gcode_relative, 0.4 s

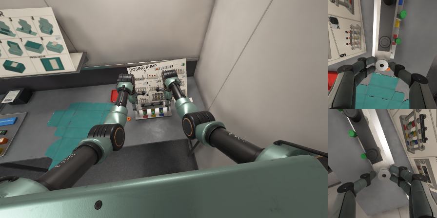R 611 -100 119, 0 0 -100, 95 -32 0, 30, tips 0 -23 146, 12 24 146, -12 24 147. L 612 124 120, 1 0 -100, -100 -5 -1, 30, tips 0 24 145, 12 -24 146, -12 -23 146. Base. Head -7 57. Camera 125 -8 806, 54 -7 -84, -13 -99 0

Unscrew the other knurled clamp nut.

T1 G91 G1 X1.5 Y1.0 Z-0.3 A0.0 B-0.2 C-30.0 S31.7
T1 M100 (thumb) 0.0 -1.2 0.1
T2 G91 G1 X0.1 Y1.4 Z0.9 A0.0 B0.4 C-30.0 S31.6
T2 M100 (thumb) 0.0 0.9 0.1
